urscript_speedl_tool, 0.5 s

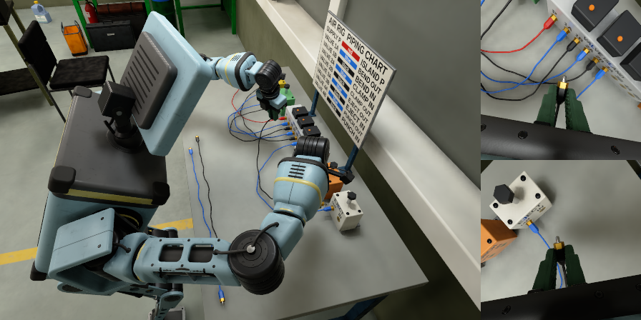R 233 707 481, 25 97 -7, -26 0 -97, 14. L 132 708 882, 18 97 17, 68 0 -73, 14. Base. Camera 861, 0 74 67, 100 0 0

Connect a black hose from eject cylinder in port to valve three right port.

speedl(in_tool([0.025, -0.001, 0.068, 0.16, -0.01, -0.60]), a=5) # right
rq_move(255) # right
speedl(in_tool([-0.025, 0.131, 0.043, -0.17, 0.00, 0.64]), a=5) # left
rq_move(255) # left
set_base([0.000, 0.000, 0.000])
